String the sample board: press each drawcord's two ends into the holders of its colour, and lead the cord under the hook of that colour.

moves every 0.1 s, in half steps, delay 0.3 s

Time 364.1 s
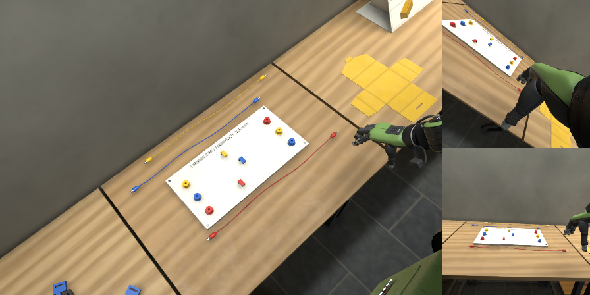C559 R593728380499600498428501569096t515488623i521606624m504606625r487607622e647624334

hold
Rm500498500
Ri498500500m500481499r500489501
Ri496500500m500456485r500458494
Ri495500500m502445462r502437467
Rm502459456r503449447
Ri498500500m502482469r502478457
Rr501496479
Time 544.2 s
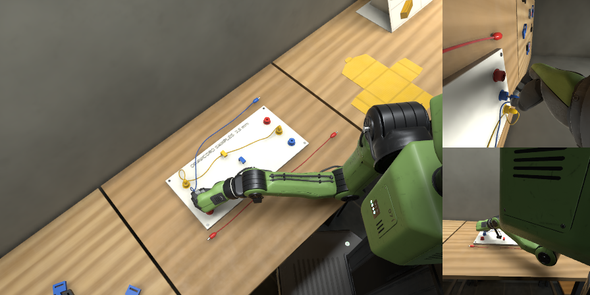C559 R461761360442562553432500427001t515536624i516558625m507545563r489543556e576746361

hold
R500506500
hold
R502508502
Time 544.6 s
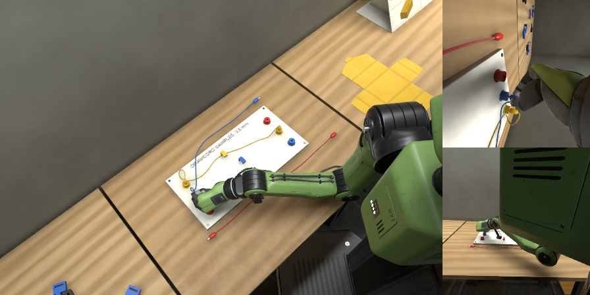C559 R461761360442562553432500426001t515536624i516558625m507545563r489543556e576746361

R502510502
hold
R500510502
hold
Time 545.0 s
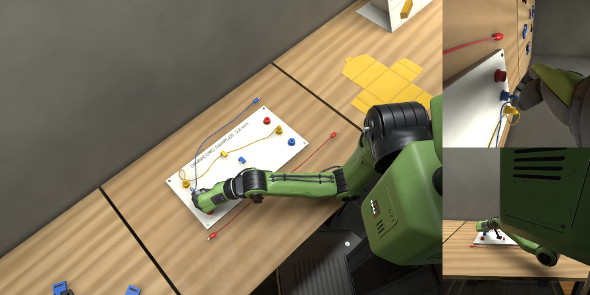C559 R462762360442562553432500426001t515536624i516558625m507545563r489543556e576746361

Rt504512496
hold
hold
R500504500
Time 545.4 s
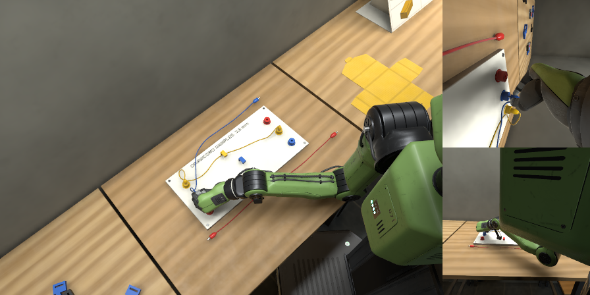C559 R462762360442562553432500427001t514536624i516558625m507545563r489543556e576746361

R498500500
hold
hold
hold
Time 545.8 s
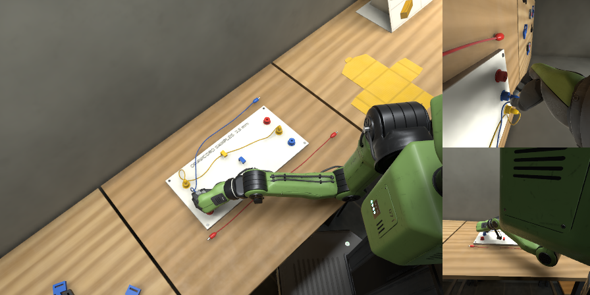C559 R461762360442562553432500427001t515536624i516558625m507545563r489543556e576746361

Rt502506498i501494498
Rt499500500i500499500
Rt500499500i500501500
Rt500498500i500502500
hold
Ri500501500
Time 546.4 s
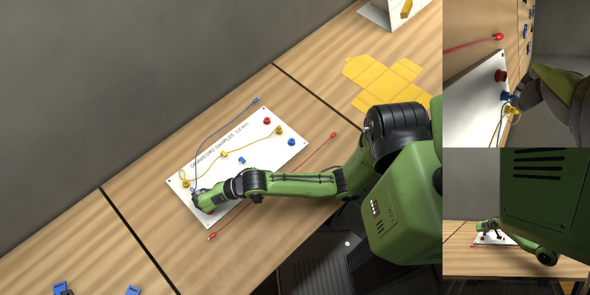C559 R461762360442562553432500427003t515534624i516559625m507545563r489543556e576746361

R498498500
hold
hold
R498500500
R496498501
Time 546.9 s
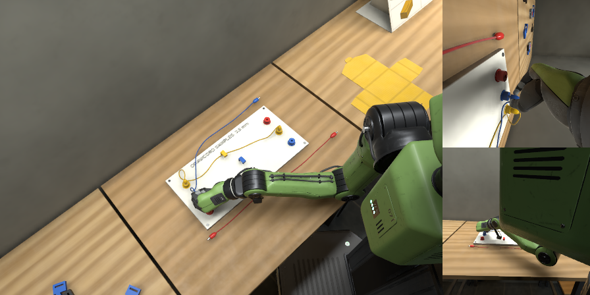C559 R461762360443562553432500427005t515533624i516560625m507545563r489543556e576746361

R496498501
R496500501
hold
hold
Rt500499500i500498500m500498512r501497510
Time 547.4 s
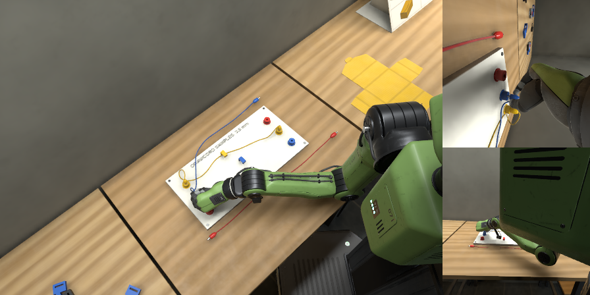C559 R461762360443562553432500427005t516532624i516560625m507545563r489543556e575745362

Ri500497501
hold
Ri500495500
Rt500503499i501495498
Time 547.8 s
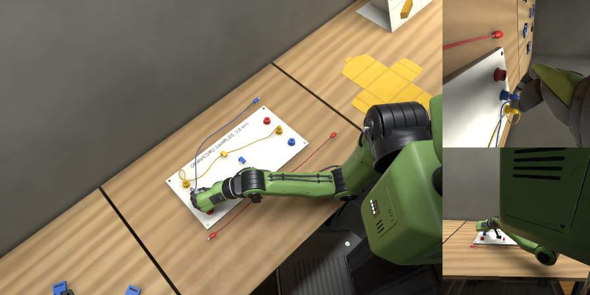C559 R460762360443562553432500427005t515532624i516560625m507544565r490542558e575745362

Rt501513496i503486494m500500498r500501498
Rt502523492i504479490m500500497r500500497
Rt502525491i504477489m500500497
Rm500500497r500500497
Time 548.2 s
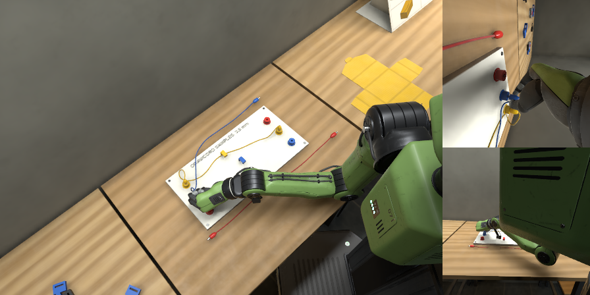C559 R460762360443562553432500427004t515531624i516557625m507543574r490540566e575745362

Rm500500497r500500497
Rm500500497
Rt503524490i504476488m500500497r500500497
R502502500t503525490i504475488m500500497
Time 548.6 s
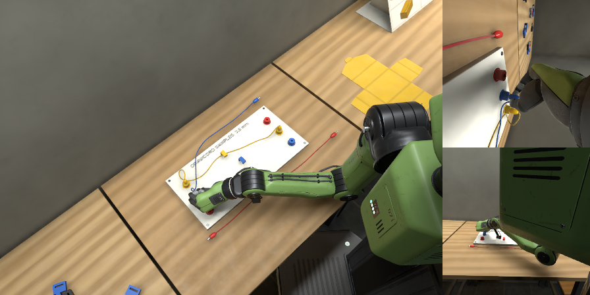C559 R460762360443562553432500427001t515533624i517556625m507543571r490540562e575745362

R502504500m500500497r500501497
R504506499m500500497
R504508501t504525490i504474487m500500497
R502512502m500501498r500501499
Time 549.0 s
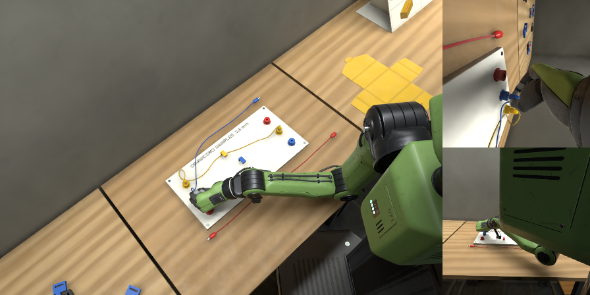C559 R460762360442562553432500427001t515534623i517556625m507543567r490540559e575745362

R502514502
R504514501
R504516501m500501499r499501499
R504518501
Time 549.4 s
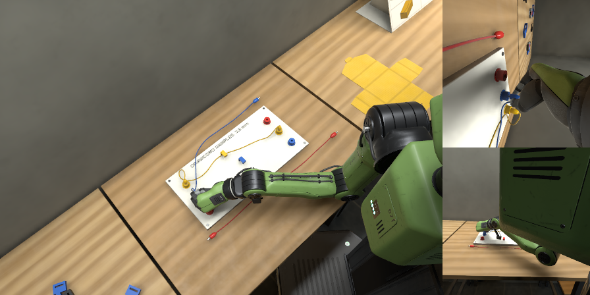C559 R461762360442562553432499427001t514534623i516556625m507544564r490542557e576745362

R504518501
hold
hold
hold
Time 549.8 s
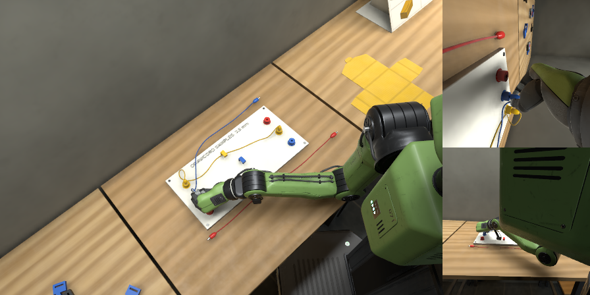C559 R461763360442561553432499427002t514534623i516557625m507545563r489543556e576746362

R505512503t507525490
R505514503
R505516503i505475488
hold
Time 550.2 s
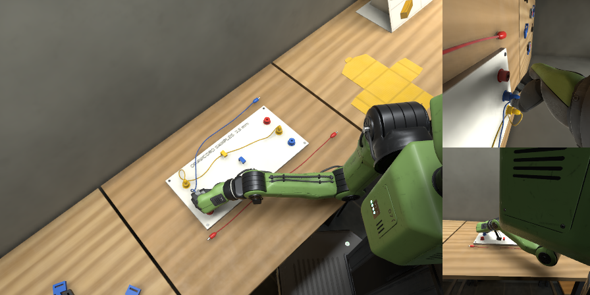C559 R461763360442561553432499426002t514534623i516557625m507545563r489543555e576746362

R505518505
R505520505
hold
hold
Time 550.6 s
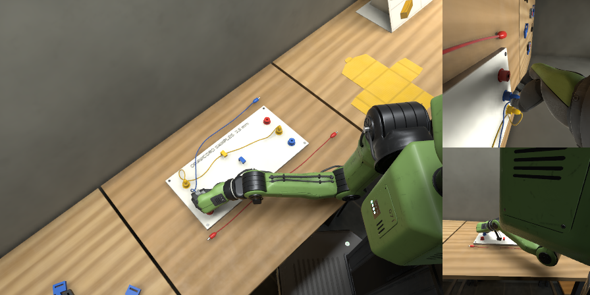C559 R461763360441561553432499427002t514535623i516557625m507545563r489543555e576746362

R504516501t507521492i504477490
R502512502t507519493i504479491
R500508502t507517494i503480492
R500504500i503481492
R500502500t506516494i503483493
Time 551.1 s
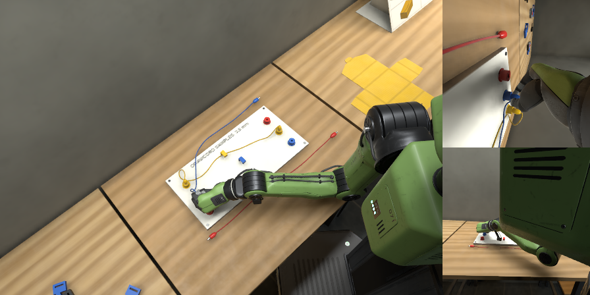C559 R461764360441561553432499427002t514535623i516557625m507545563r489543555e576746362

R500500500t506516494
R500498500t505515495i503484494
R500496500
hold
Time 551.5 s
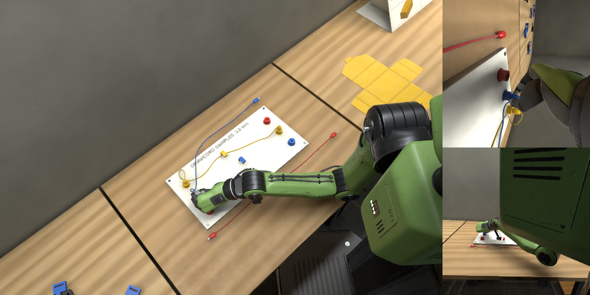C559 R461763360442562553432500427002t515534624i516557625m507545563r489543555e576746362

hold
Rt503512496i501488495
R502500500t501504499i500496499
Rt500499500i500501500
R504498497t500498500i500502500
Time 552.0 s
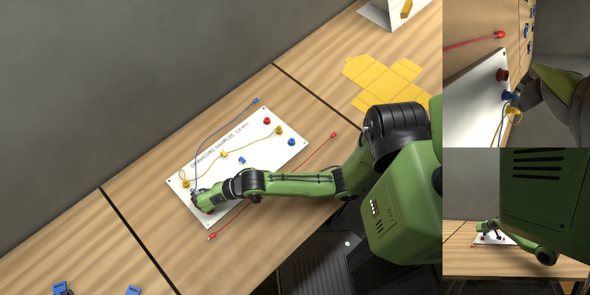C559 R461763360443562553432500427003t517533624i517557625m507545563r489543555e575746362

R513488485500498500500t500497500i500503500
R523474473500496500500t500496500i500504500
R530460478498498502500t500494500i500509500m500499505r500498504
R531454490497500505500t499496500i499508500m500499504r501499505
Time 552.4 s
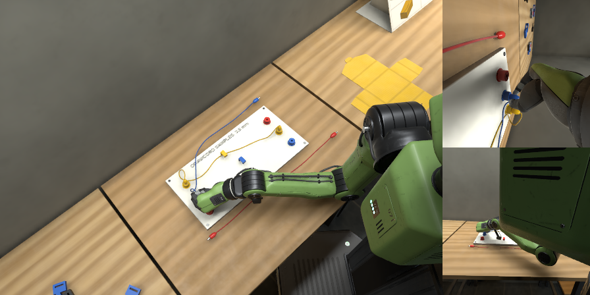C559 R461763360442562553432500426006t516531624i516559625m507545563r489543555e577746361

R520470496i499505500m500499508r500500507
Rm499499507r500499506
Rr500499505
R498500500
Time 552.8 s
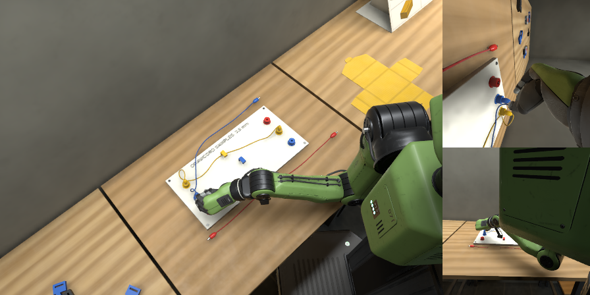C559 R467754356440562551433498425015t516526624i516567625m507544567r490542560e581746358

Rm500501502
hold
R507484505496502503500
R518458511494504509500
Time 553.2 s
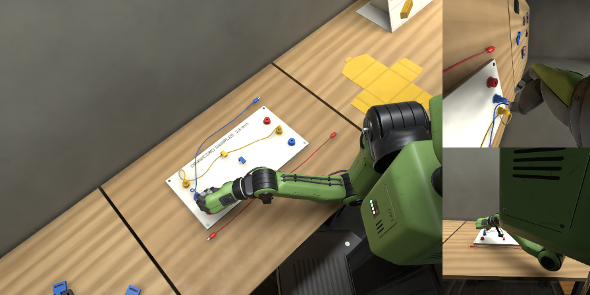C559 R468754355440562551433498425015t515525624i515568626m506543573r490541565e581746358

R529444521490508510500
R535444532489510506500
R534458546492510500500
R534478561494514491500
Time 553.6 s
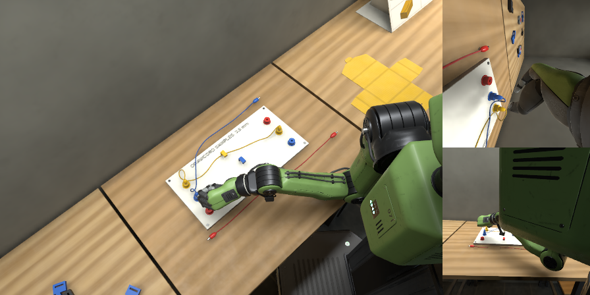C559 R471746358439561550431491428016t515525624i515568626m506544574r490541565e584745362

R530494570499516484500
R525504577504520479500
R522508581506522478500
R519506584508524480500
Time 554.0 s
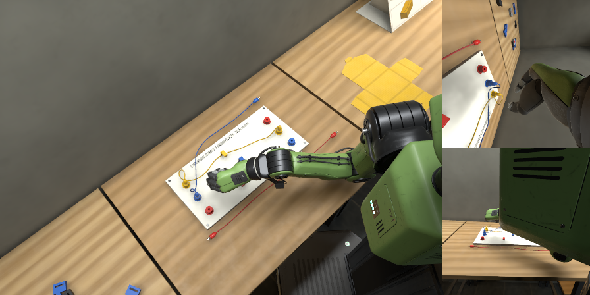C559 R478740368446566552425490434016t515525624i515568626m506544574r490541565e586743375

R519504588510528480500
R519500588511530482500
R517494586509532486500
R517490586508534490500
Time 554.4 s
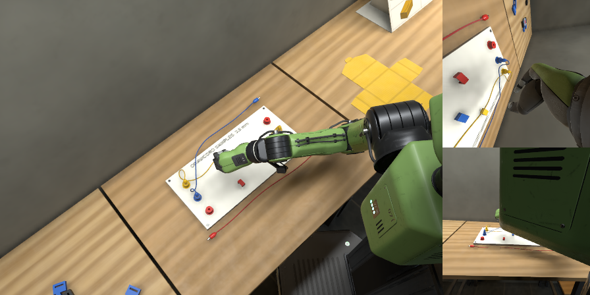C559 R483742386466570563415506448016t515525624i515568626m506544574r490541565e584736395

R519488584509534492500
R518486580509536494500
R517486576507536496500
R518488570506536499500
